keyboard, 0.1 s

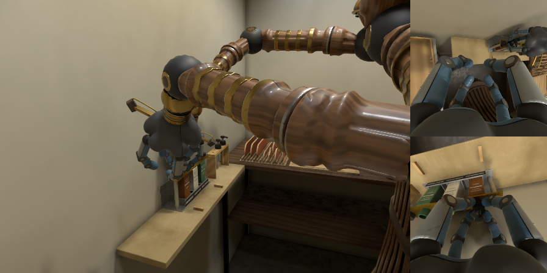R -106 395 1013, -22 97 10, -96 -20 -19, 29, tips 0 -24 179, 24 0 179, 0 25 179, -25 0 179. L -109 255 689, -25 79 56, -32 -62 72, 43, tips 0 31 179, 31 0 179, 0 -31 179, -31 0 179. Base. Camera 552, -1 27 96, 100 4 0

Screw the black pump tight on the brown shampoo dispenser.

R> k3 e10 j1 x17 thumb 0 2 -1 index -2 0 -1 middle 0 -2 -1 ring 3 0 -1
